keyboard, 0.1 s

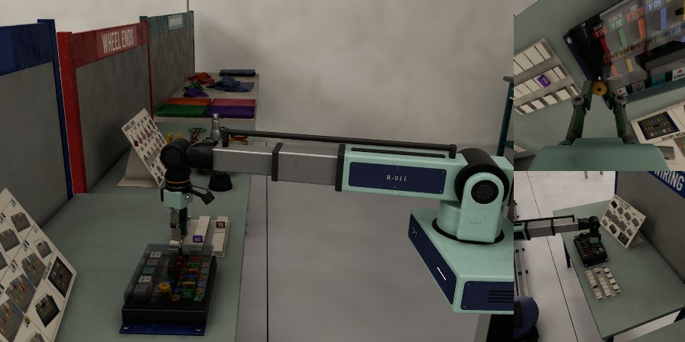R -200 604 1234, 0 100 0, -38 0 -92, 24. Base. Camera 1578, 1 32 95, 100 -2 0

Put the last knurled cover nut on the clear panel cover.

> f4 x12
